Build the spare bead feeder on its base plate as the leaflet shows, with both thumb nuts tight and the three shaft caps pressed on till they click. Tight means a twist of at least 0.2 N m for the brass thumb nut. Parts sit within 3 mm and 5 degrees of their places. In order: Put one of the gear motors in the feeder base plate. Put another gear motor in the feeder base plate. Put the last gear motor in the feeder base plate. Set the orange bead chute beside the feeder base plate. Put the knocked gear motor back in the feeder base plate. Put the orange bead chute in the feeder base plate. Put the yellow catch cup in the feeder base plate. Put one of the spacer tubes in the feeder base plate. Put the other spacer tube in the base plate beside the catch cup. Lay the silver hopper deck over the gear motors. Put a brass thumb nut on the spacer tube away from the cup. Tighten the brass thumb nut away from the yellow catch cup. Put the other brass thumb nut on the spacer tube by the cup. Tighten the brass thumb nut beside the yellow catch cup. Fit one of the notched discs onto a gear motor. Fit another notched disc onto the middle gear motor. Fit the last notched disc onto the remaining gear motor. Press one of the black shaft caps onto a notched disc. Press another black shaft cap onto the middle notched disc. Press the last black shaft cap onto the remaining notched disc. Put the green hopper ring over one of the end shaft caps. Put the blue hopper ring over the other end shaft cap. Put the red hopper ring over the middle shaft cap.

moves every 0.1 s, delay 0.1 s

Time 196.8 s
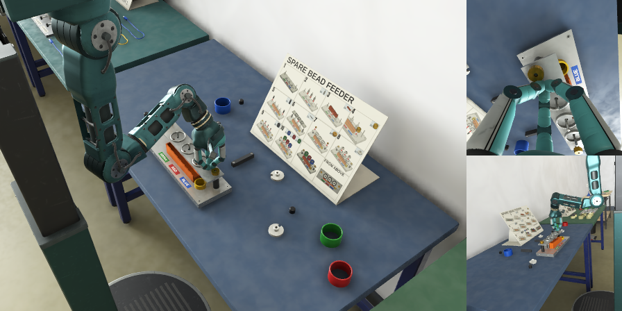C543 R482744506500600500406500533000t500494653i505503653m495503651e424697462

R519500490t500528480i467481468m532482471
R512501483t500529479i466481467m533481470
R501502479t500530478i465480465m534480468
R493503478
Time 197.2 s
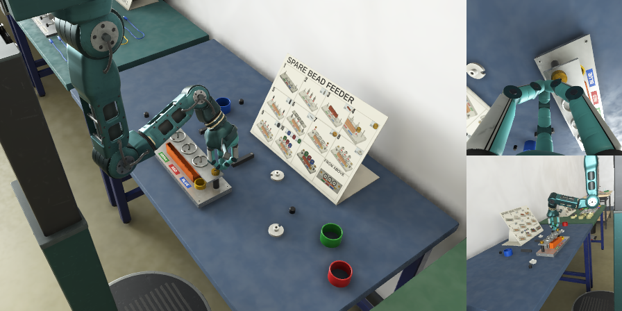C543 R491744504500600501406500533000t500494653i505503653m495503651e426697466

R489504479t500531477
R485503484
R480502489
R477503497
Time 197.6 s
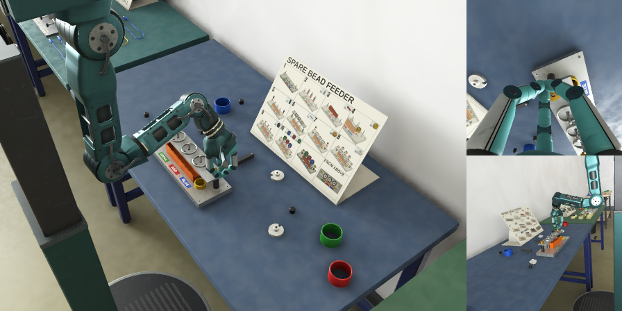C543 R489744497501600501406501534000t500494653i505503653m495503651e421696462

R478503508
R482503516t500531477
R488503520
R494502515
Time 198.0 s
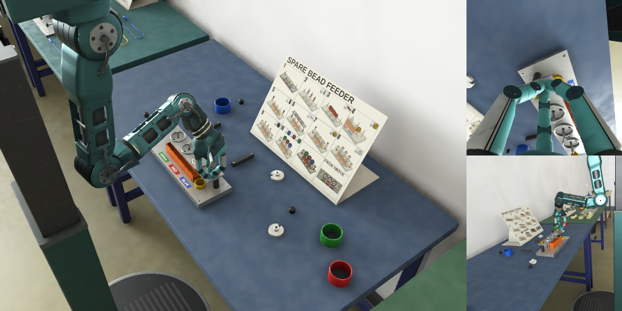C543 R481744497500600500406500534000t500494653i505503653m495503651e419696458

R499500510
R502500506
hold
hold
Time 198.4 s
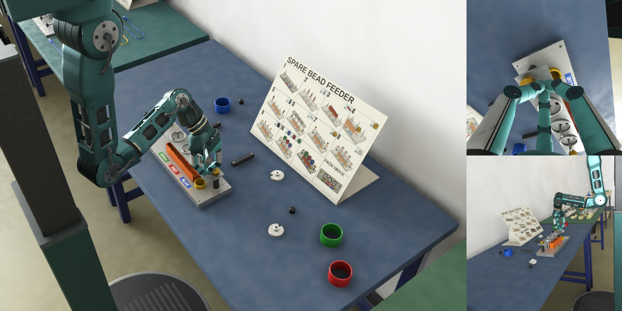C543 R479744501500600499406500533000t500494653i505503653m495503651e420696458

R500494505t500526481i468482470m529483473
R499488507501498500500t500506492i487493487m511494489
R506487503500492500500t500481500i513507498m487508500
R514489497500485500500t500477500i522513500m478513502
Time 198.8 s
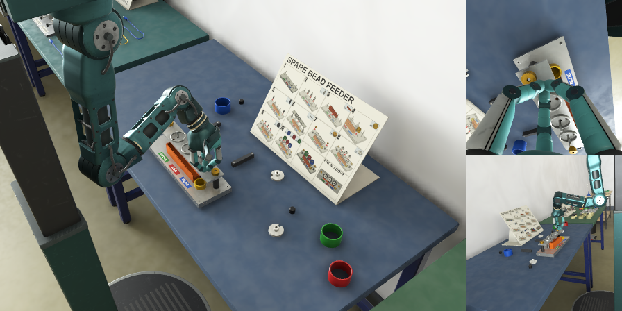C543 R479742503500600500405500532000t500493652i506503652m495503651e421696458

R516495495500482500500t500479502
R513500495500482500500t500489500
R508504497500482500500t500496500
R503505500500483499500
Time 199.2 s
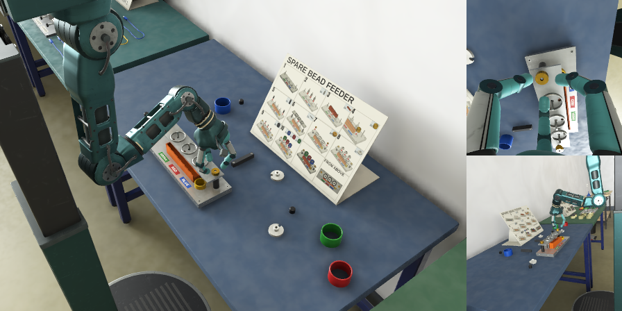C543 R485739501499600500400500509043t500470652i526515652m474515653e420696460

R500504500500489499500
R500501500
R500500500
hold
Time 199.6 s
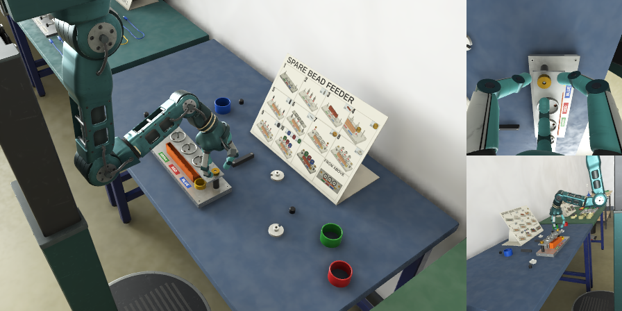C543 R485741501500600500400500492047t500468652i528516652m473516653e418696459

R500501500t500503500i498499500m503498500
R500505500t500505500i496497500m505497500
R499509500t500505500
R499509500t500505500i496497500m505497500
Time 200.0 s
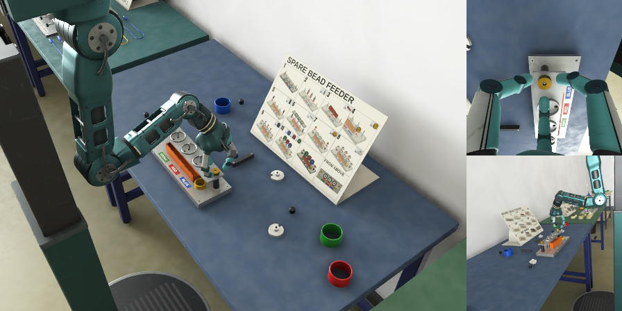C543 R485742501500600500400500492040t500472652i525515652m476514653e417696459

R500508500t500505500i496497500m505497500
R500506500t500505500i496497500m505497500
Rt500505500i496497500m505497500
R500501500t500505500i496497500m505497500
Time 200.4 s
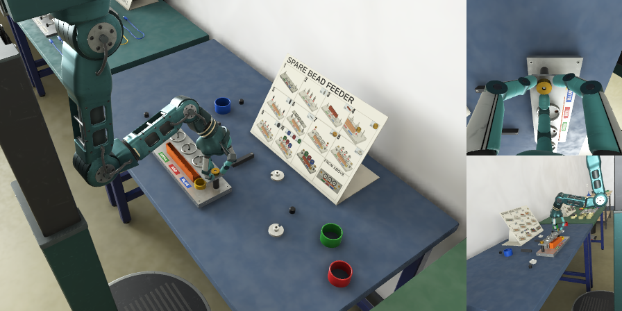C543 R485745501500600500400500492028t500478652i520512653m482511653e417696458

R500501500t500505500i496497500m505497500
Rt500499500i495497500m501499500
Rt500501499i499499499m503499498
Rt500512495i487492493m515491492
R500500500500502500500t500522489i476486484m526485483
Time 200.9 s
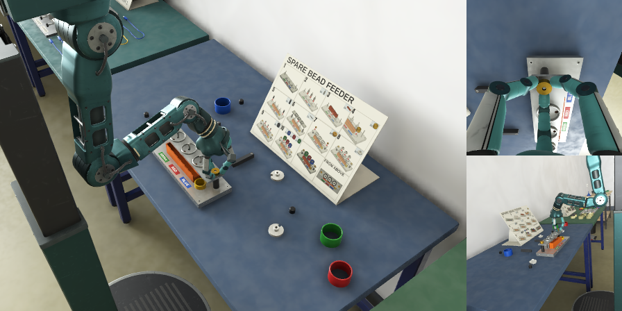C543 R485745501500600500400500492022t500480653i517510653m484509653e417696458

R500500500500515500500
R500500500500528500500
R500499500500534500500t500522488i475485483m527484481
R500499500500536501500t500525486i472484480m530482478
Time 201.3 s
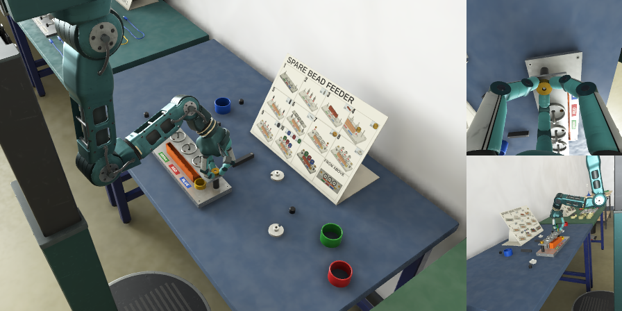C543 R485745501500600500401500513018t500482652i515509652m486508652e419696459

R500500500500536501500t500527484i469482476m532481474
R499499500500536500500m532481474
R499499500499536500500m532481474
R499499500499533500500m532481475
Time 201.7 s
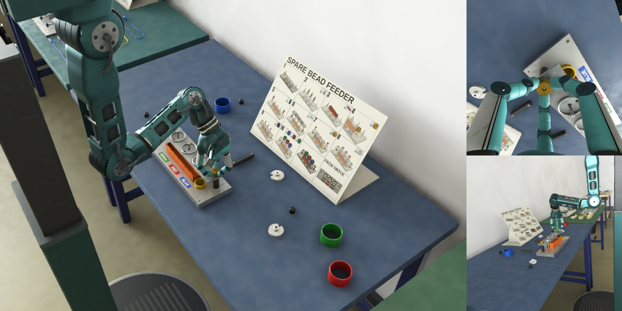C543 R485745501500600501421500562018t500483652i515509652m486508652e426697465

R499499500500521500500
hold
R499499499500502501500
hold
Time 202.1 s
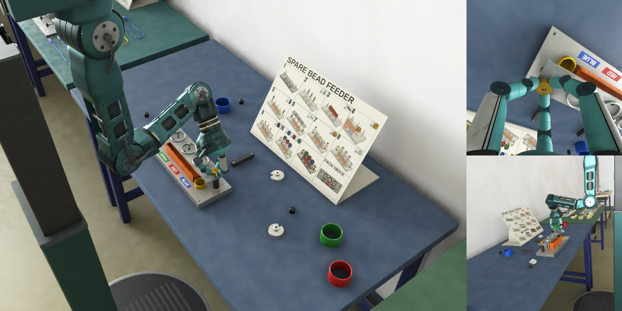C543 R485745501501600500444500583018t500482652i515509652m486508652e429697469

Rt500521489i476486484m525485483
Rt500507497i491495496m509494496
R499498499t500499500i501500500m499500500
Rt500499500
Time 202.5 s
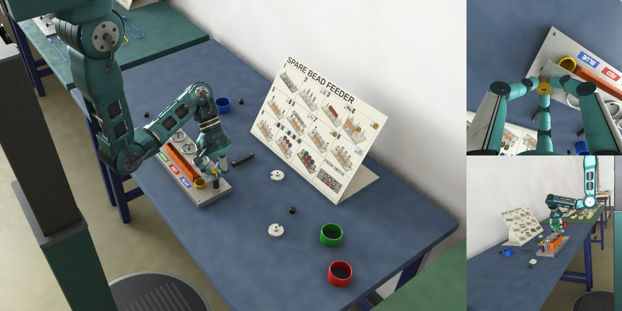C543 R485745501500600500444500583020t500481653i516509652m485509653e430697469

R500498500t500499499i501501499m499500499
R500497500t500499499i502501499m499500499
R500496500t500495499i505503500m495503499
R500491500500497500500t500491500i507504501m491505499
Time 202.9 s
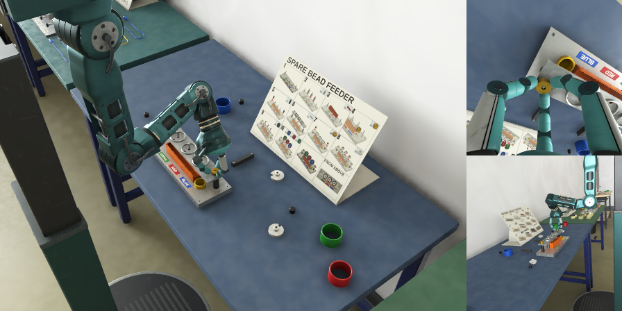C543 R485744501500600500444500583025t500479652i518510651m482510653e430697469

R500484500500493500500t500494501m493504500
R500478500500489500500m496502500
R500476500500488500500
R500480500500490500500
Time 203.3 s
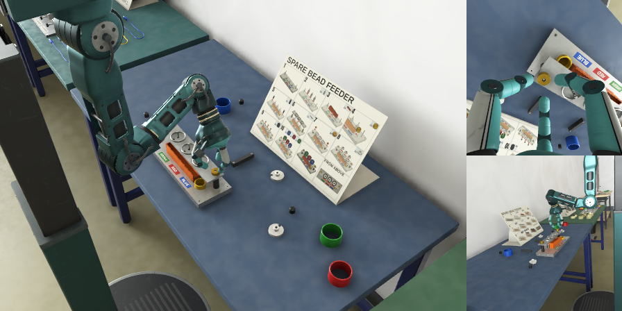C543 R485737501500600500435500576040t500472653i524514652m475514652e430697469

R500486500500493500500
R500493500500496500500
hold
R500500500
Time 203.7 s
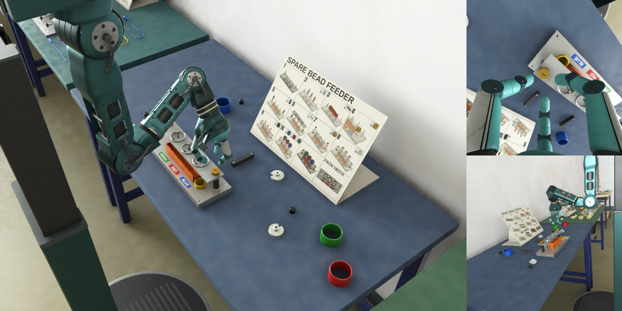C543 R485732501500600500428500570040t500472653i524514652m475514652e430697469

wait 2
Rt500492503i508504503m493504503
Rt500475505i523513505m478513505
Rt500455502i538522502m463522503
Rt500457497i540523497m461523497
Rt500472495m473516495
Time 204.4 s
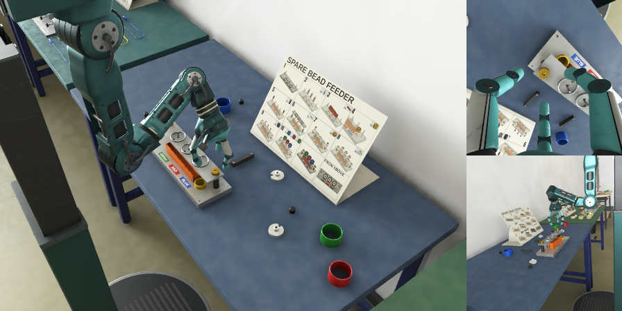C543 R485732501500600500429500570090t500445658i546526658m454526658e430697469

Rt500485496
hold
Ri502501499
Rt500500499
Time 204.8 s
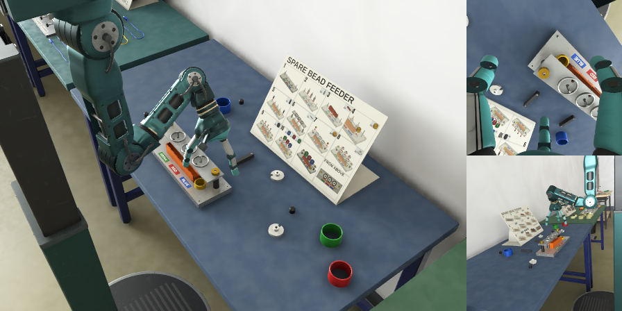C543 R485732501500600500429500570148t500415653i572542653m428542653e430697469

R499500502500499500500t500508500i498499500m502499500
R494501509500495500500t500513500i492496500m507496500
R489502517500491500500t500512500i490494500m510494500
R483504525500487500500t500509500i491495500m509495500
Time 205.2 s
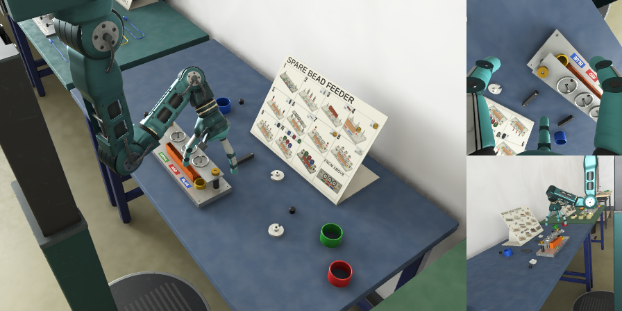C543 R484732503500600500426500568142t500422653i569540653m430540653e430697469

R480505531500483500500t500506500i491495499m509495499
R478505534500482500500t500505500i491495500m509495500
R478505534501482501500t500505500i490494500m509495500
R478505534501482501500t500506500i490494500m510494500
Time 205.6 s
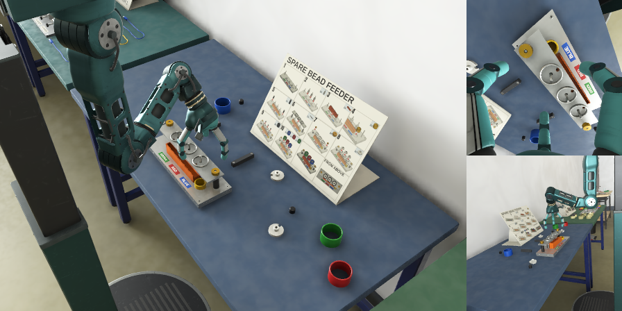C543 R476734515501600499413501549116t500433653i557533653m443533653e430697469

R478505534501481501500t500507500i490494500m510494500
R478505534501481500500t500508500i490494500m510494500
R478505533500482500500t500508500i490494498m510494499
R478504534500482500500t500508500i490494494m510494495
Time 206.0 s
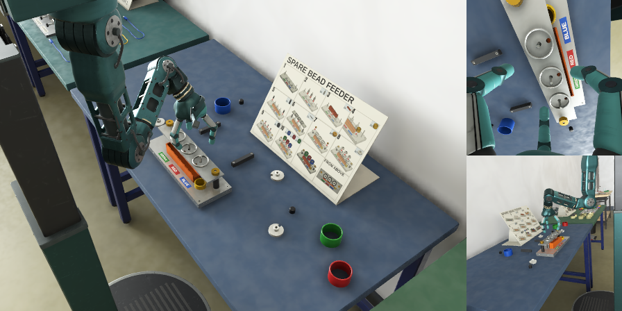C543 R466736530500600500403500523092t500441653i545526653m455526653e431697473

R478505534501482501500t500508500i490494489m510494490
R478505534501482501500t500509500i489494487m511494486
R478505534501482501500t500512493i491495490m509495489
R478505533501482500500t500512489i497498495m503498494
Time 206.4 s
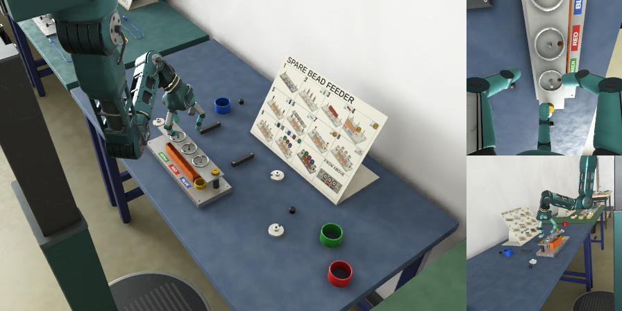C543 R457738545500600500400500496063t500452653i530518642m469518643e431696481

R478505533501482500500t500511486i498499498m503499498
R478504534500482500500t500510491i499499499
R478504534500482501500t500507500i492496497m508496497
R478505534501482501500t500496505i499500500m501500500
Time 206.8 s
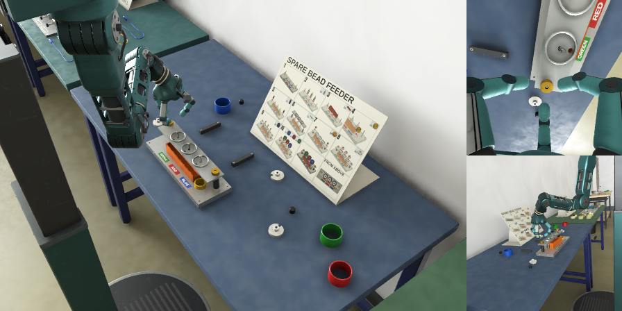C543 R447740559501600499405500469045t500468638i526515637m474515637e429694489

R478506534501481500500t500498499
R478507533501481500500t500501495
R479509531501482500500t500503497i498499499m503499499
R482513528501484501500t500507497i490494494m510494494
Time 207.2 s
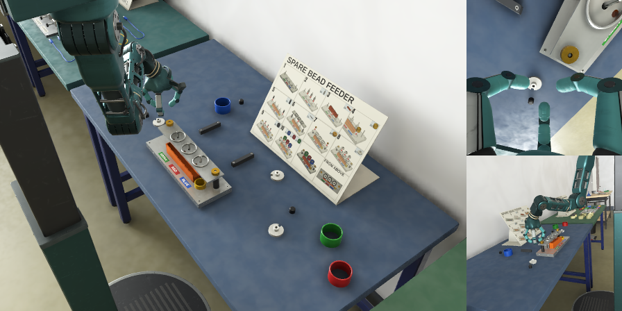C543 R438743574500600500417500444043t500468639i525514636m475514636e427691499

R486516522501486501500t500499500i499500500m500500499
R491517514501489500500t500500499i504502502m496503502
R496514507501492500500
R499508502
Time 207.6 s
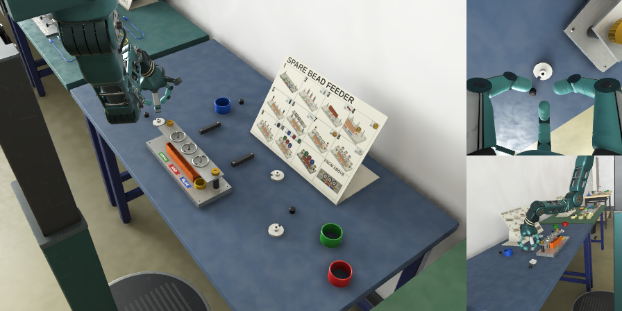C543 R431749584500600500431500427037t500470637i522513635m478513635e426688506

hold
hold
R500500500500500500500
R500500500
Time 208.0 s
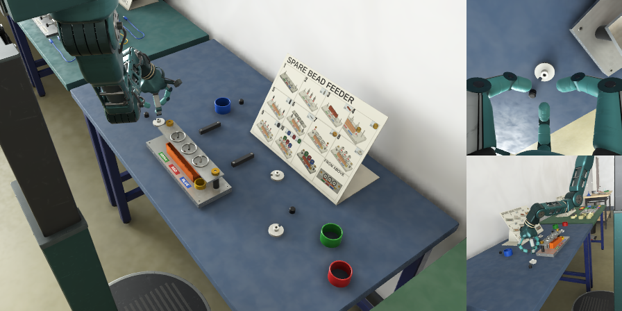C543 R431752585500600500434500425041t500471636i525514636m475514636e426688506

R500502500t500505500i497498500m503498500
R501513499t500507500i496498500m504497500
R501524498i496498500
R501530499t500503500i496498500m504497500
R501529500t500502500i496498500m504497500
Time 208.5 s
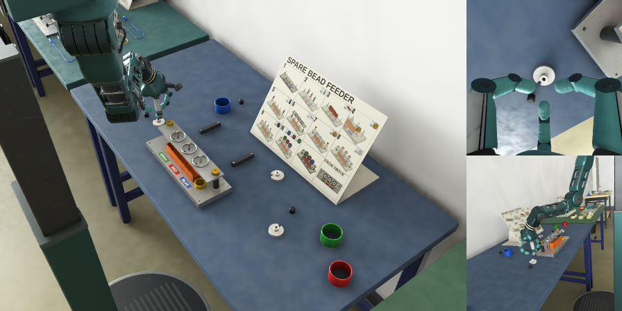C543 R431757584500600500434500425032t500477636i522513636m478512636e426688506

R500521500t500502500i496498500m504497500
R500512500t500503500i496498500m504497500
R500504500t500504500i496498500m504497500
Rt500504500i496498500m504497500
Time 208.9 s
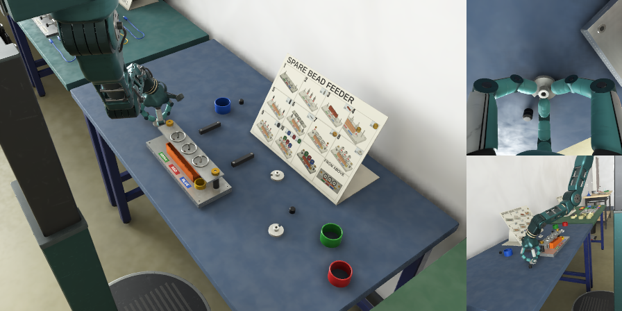C543 R431766584500600500434500425023t500480637i517510636m483510637e425687509

Rt500504500i496498500m504497500
Rt500504500i496498500m504497500
Rt500504500i496498500m505497500
Rt500500499i499499499m501499499
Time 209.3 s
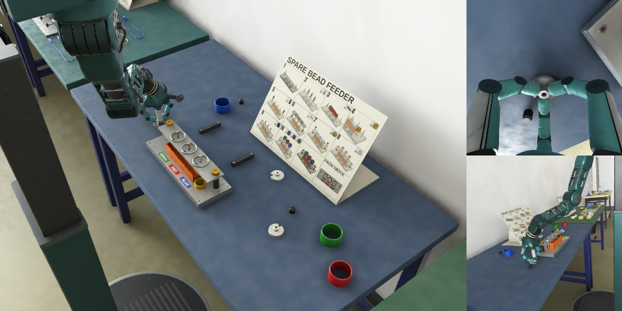C543 R431766584500600500434500425013t500484637i513508637m488507637e425687509

Rt500502497i496498496m504498496
Rt500505496i493496494m507496494
R500499500t500506496i492495494m508495494
R500495500
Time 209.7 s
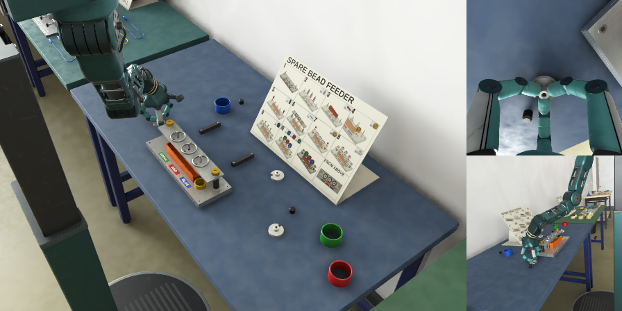C543 R431767584500600500434500425011t500485636i512507636m489506636e425687509

R500484500
R501473499500501500500
R504463492500506500500
R509457484500511500500
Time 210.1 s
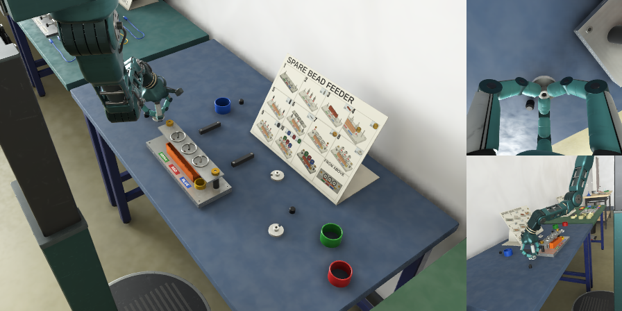C543 R432758584500600500433500426011t500486635i512507636m489506636e426688506

R515461473499513500500
R520469464499514500500
R523477459499515500500
R524481456499515500500
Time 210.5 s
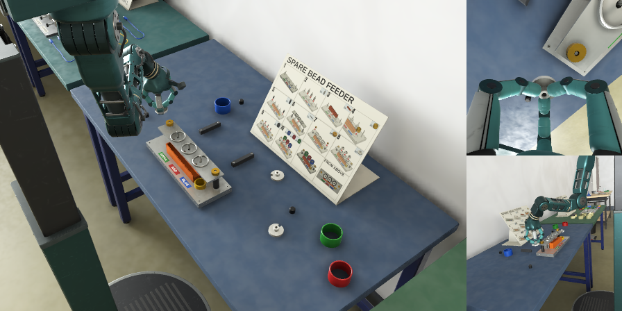C543 R438742571500600501419500441011t500486635i512507636m489506636e427692497

R525484456499515500500
R525487456499515500500
R523492459499514500500
R520499464499512500500
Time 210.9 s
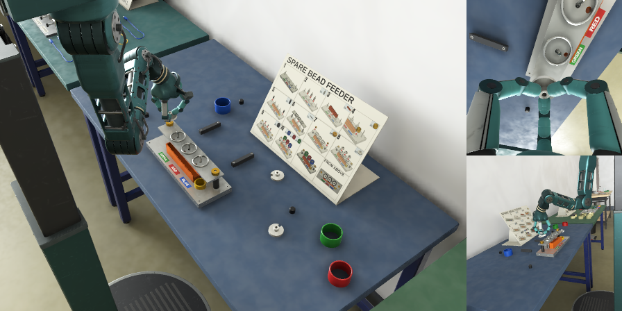C543 R449736552500600501409500460011t500486635i512507636m489506636e430696483

R514508475499509500500
R508512486499506499500
R503509495499503499500
hold
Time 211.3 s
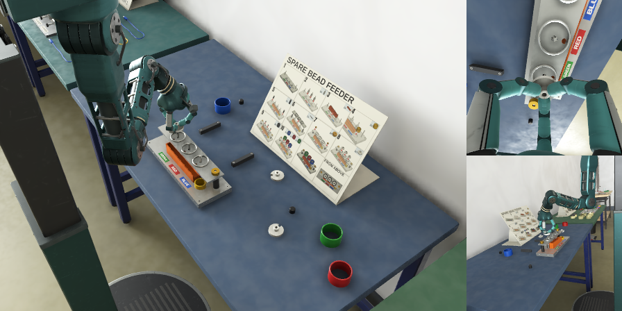C543 R454739543500600500404500471011t500486635i512507636m489506636e430697474

hold
hold
hold
R500502500
R500504501
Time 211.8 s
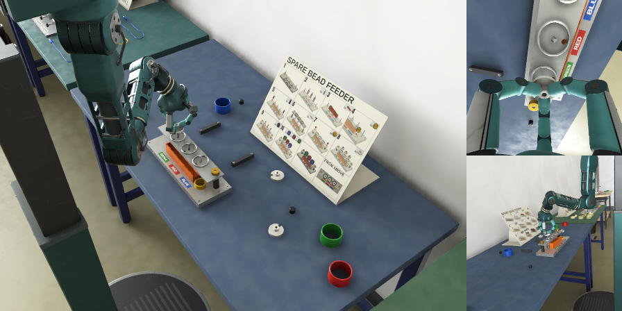C543 R454739543500600500404500471011t500486635i512507636m489506636e430697474

R500505500
R500505500
R500506500
R500506500
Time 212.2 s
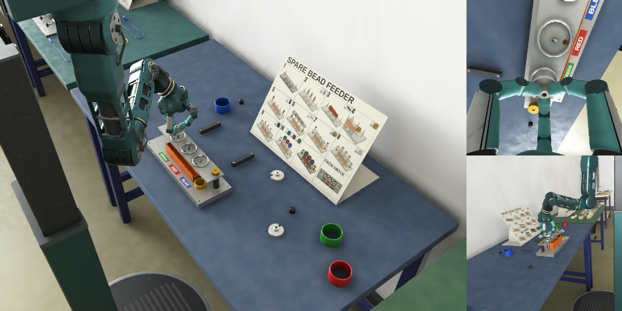C543 R454741543500600500404500471011t500486635i512507636m489506636e430697474

R500505500t500504498
R500505500
R500505500
R500505500
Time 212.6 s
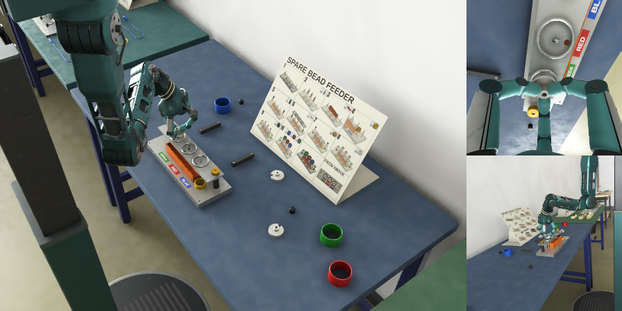C543 R454744543500600500404500471011t500486635i512507636m489506636e430697473

R500505500
R500506500
R500506500
R500505500
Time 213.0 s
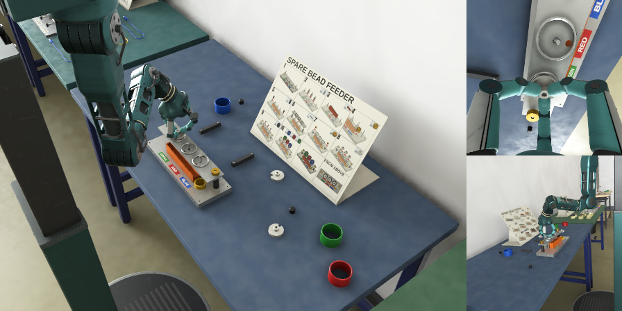C543 R454746543500600500404500471011t500486636i512507636m489506636e430697473

R500505500
R500505500
hold
hold
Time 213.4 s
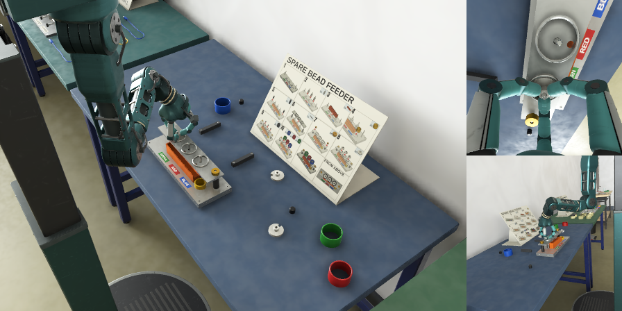C543 R454748543500600500404500471011t500486636i512507636m489506636e430697473

R500501500500522500500
R500501500500543500500
R500501501500551500500
R501501501499548500500
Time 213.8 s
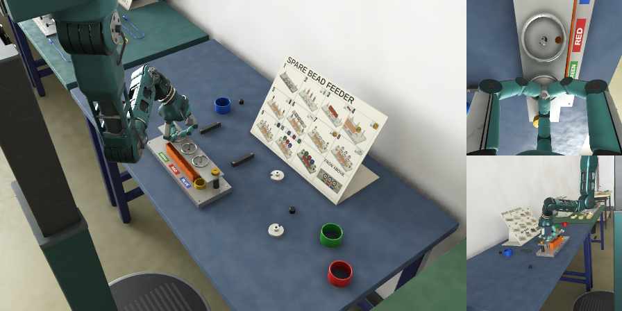C543 R454748543500600501400500501011t500486636i512507636m489506636e430696478

R501500500499530500500
R500500499499511500500
hold
R500501500500500500500
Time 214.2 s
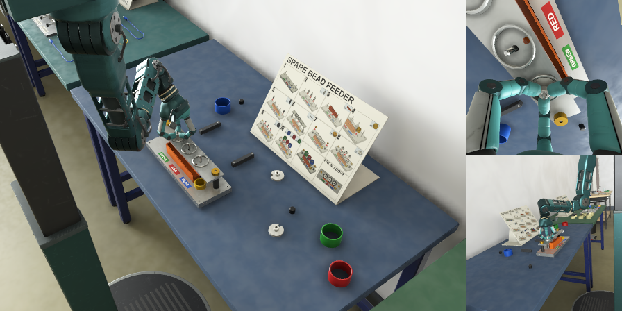C543 R454748543500600500411500546011t500486636i512507636m489506636e431695486

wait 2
Rt500503498i494496496m506497496
R500500500t500501500i498498499m502499499
Rt500499500i501500500m499500500
Rt500499500m499501500
Rt500498500i502501500m498501500
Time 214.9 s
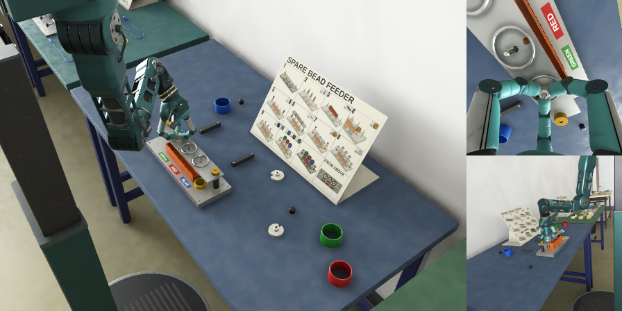C543 R454748543500600500411500546013t500484636i513508636m488507636e431695486

Rt500497500i502501500m498501500
Rt500494500i505503500m493504500
Rt500493500i506503500m492505500
Rt500493501m494503501
Ri502501501m498501501
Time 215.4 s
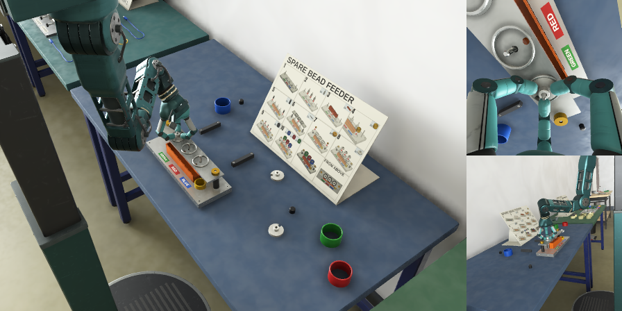C543 R454748543500600500411500546024t500479636i517510636m483510636e431695486

Rt500499501
Rt500501501
Rt500502500
R500499500t500502500
R500498500500497500500
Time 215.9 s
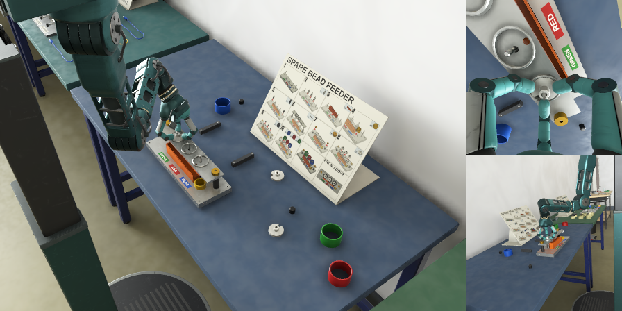C543 R454748543500600500411500546029t500476636i519511636m481511636e431695486

R500498500500482500500
R500499500500466500500
R500500500500459500500
R500500500500457500500
